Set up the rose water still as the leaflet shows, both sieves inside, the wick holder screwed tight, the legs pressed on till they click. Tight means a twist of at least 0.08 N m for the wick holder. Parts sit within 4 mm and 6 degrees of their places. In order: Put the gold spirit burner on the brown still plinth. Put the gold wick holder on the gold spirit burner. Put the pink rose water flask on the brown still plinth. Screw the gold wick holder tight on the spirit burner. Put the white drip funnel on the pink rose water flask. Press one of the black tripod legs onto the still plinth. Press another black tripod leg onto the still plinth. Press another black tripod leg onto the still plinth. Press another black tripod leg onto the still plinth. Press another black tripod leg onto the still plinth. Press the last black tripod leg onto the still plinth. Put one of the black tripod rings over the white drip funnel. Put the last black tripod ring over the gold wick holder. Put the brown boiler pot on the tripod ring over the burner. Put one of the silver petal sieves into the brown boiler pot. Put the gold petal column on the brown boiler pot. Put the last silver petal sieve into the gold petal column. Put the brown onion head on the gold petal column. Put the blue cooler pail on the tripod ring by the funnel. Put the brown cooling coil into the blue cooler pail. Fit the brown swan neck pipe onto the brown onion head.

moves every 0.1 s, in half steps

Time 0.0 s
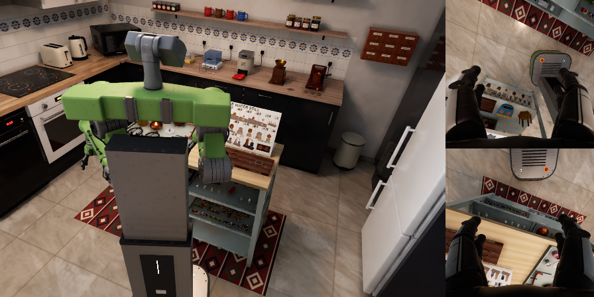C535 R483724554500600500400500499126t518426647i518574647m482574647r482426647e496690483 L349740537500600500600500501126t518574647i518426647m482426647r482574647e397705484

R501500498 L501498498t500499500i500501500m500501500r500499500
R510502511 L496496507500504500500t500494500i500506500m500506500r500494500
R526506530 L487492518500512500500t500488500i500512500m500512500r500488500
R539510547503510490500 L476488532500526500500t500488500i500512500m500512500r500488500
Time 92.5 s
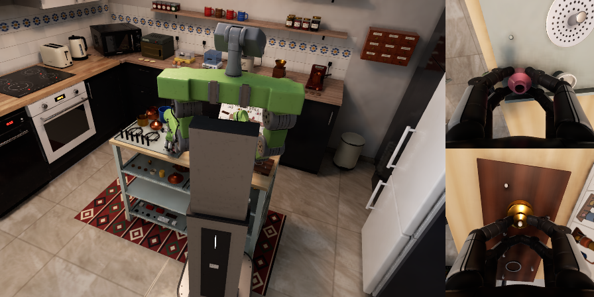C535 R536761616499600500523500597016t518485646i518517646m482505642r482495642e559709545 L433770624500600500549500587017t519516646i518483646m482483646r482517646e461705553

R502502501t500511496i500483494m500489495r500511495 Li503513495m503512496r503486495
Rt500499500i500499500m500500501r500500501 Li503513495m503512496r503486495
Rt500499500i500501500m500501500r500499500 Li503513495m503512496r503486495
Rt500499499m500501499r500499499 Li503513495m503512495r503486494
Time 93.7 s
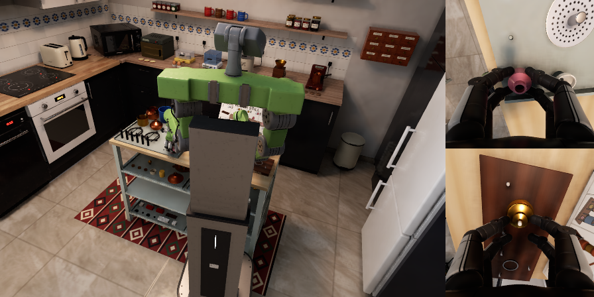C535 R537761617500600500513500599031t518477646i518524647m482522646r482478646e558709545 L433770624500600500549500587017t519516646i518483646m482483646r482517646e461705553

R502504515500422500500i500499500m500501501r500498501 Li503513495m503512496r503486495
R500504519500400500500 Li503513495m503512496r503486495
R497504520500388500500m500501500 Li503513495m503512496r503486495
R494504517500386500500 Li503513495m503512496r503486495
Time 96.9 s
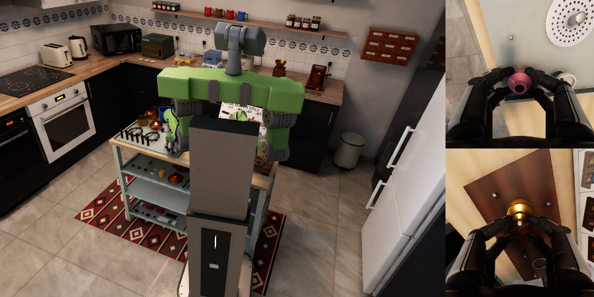C535 R536761614500600500565500576021t518482647i518518647m482514645r482487645e559696543 L433770624500600500549500587017t519516646i518483646m482483646r482517646e461706553

Rt500525486i500463477m500468481r500532480 Li504513495m504512496r504486495
Rt500529484i500460475m500469480r500531479 Li504513495m504512496r504486495
R502508504t500531483i500460475m500473483r500527482 Li504513495m504512496r504486495
R502514504t500530484i500460476r500527483 Li504513495m504512496r504486495
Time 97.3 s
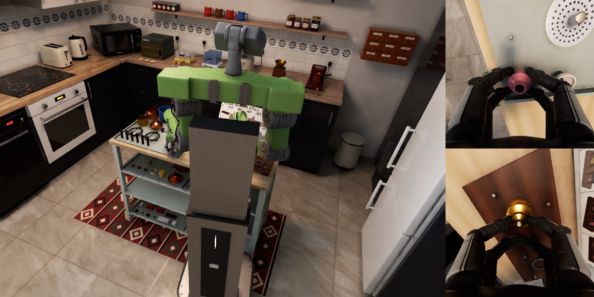C535 R536762615500600500566500575017t518483645i518516645m482505640r482495641e559696543 L433770624500600500549500587017t519516646i518483646m482483646r482517646e461706553

R502514501 Li504513495m504512495r504486494
R502512501 Li504513495m504512496r504486494
Li504513495m504512496r504486494
Li504513495m504512496r504486495
Li504513495m504512496r504486495
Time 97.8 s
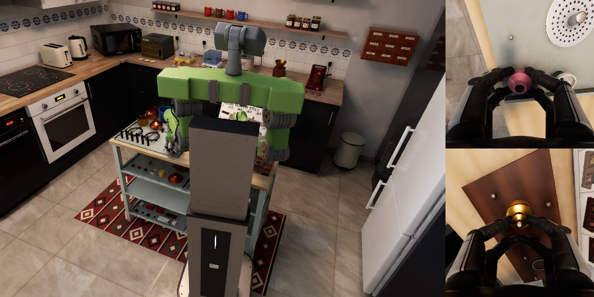C535 R536762615500600501566500575017t518484645i518516645m482505641r482496641e559697543 L433770624500600500549500587017t519516646i518483646m482483646r482517646e461706553

R501512498498522499500 Li504513495m504512496r504486495
R498514496498548499500 Li504513495m504512496r504486495
R492516493498578499500e495500485 Li504513495m504512496r504486495e499504490
R488516493498600499500 Li504513495m504512496r504486495
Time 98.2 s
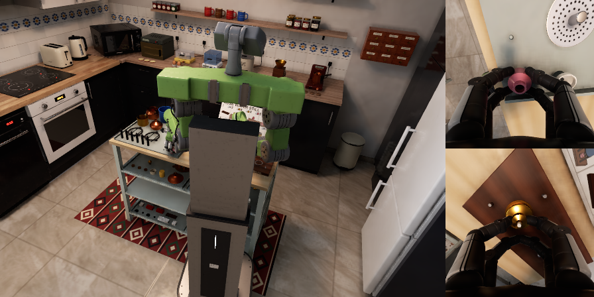C535 R534762614500600501590499545016t518484645i518516645m482505641r482496641e558697542 L433770623500600500549500587017t519516646i518483646m482483646r482517646e461706553

R486516496497612501500 Li504513495m504512495r504486494
R485518498497616501500 Li504513495m504512495r504486494
R485518502497614501500 Li504513495m504512496r504486494
R485516505497614501500 Li504513495m504512496r504486495
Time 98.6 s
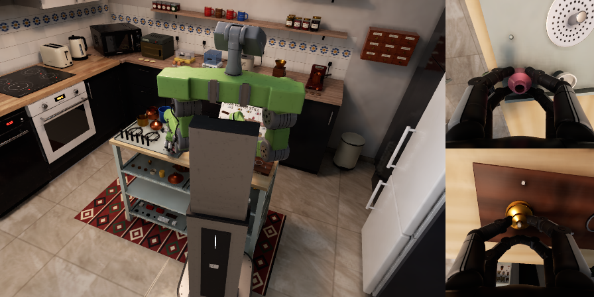C535 R531762614501600501594500467016t518484645i518516645m482505641r482496641e557699542 L433770623500600500549500587017t519516646i518483646m482483645r482517646e461706553

R486516508498616503500 Li504513495m504512496r504486495
R488516512498616503500 Li504513495m504512496r504486495
R492518514498614503500 Li504513495m504512496r504486495
R492518516498614503500 Li504513495m504512496r504486495
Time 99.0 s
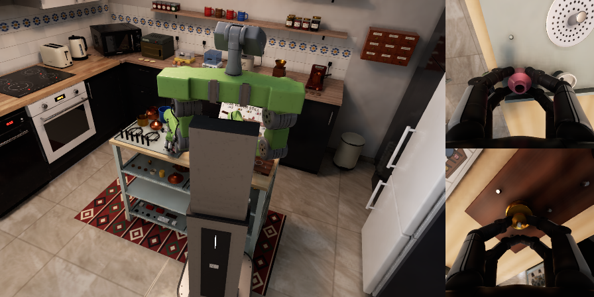C535 R528762616501600501541501409016t518484645i518516645m482505641r482496641e556700545 L433769623500600500549500587017t519516646i518483646m482483646r482517646e461706553

R496518518499614502500 Li504513495m504512496r504486495
R500518519499616502500 Li504513495m504512496r504486494
R505518519499616502500i499460477 Li504513495m504512496r504486494
R507518519501614503500 Li504513495m504512496r504486494
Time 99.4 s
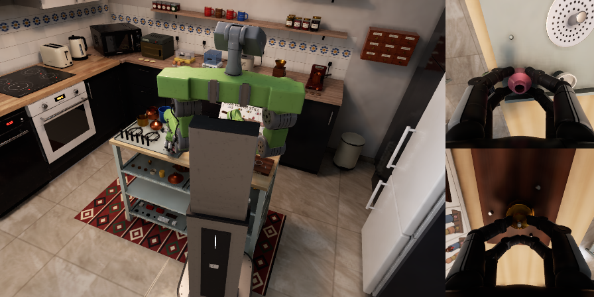C535 R528762619501600500462500408016t518484645i518516645m482505641r482496641e554701549 L433770623500600500549500587017t519516646i518483646m482483646r482517645e461706553

R511518516501614503500i499460477 Li504513495m504512496r504486495
R514518516501614503500i499460477 Li504513495m504512496r504486495
R518518513502616501500i499461477 Li504513495m504512496r504486495
R520518510502616501500i499461477 Li504513495m504512496r504486495
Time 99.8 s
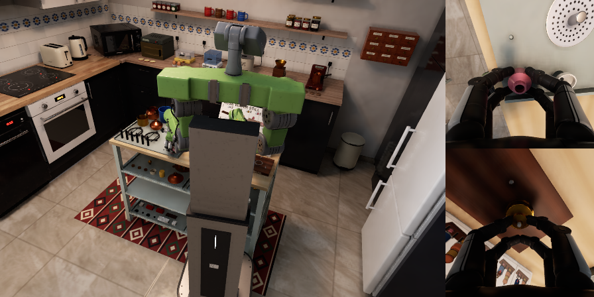C535 R530762622500600500407500464016t518484645i518516645m482505641r482496641e555702551 L433770623500600500549500587017t519516646i518483646m482483646r482517646e461706553

R520518505502614501500i498461477 Li504513495m504512496r504486495
R522518502500614500500i498461477 Li504513495m504512496r504486495
R522518499501616498500i498461478 Li504513495m504512496r504486494
R519518495501616498500i498461477 Li504513495m504512496r504486494
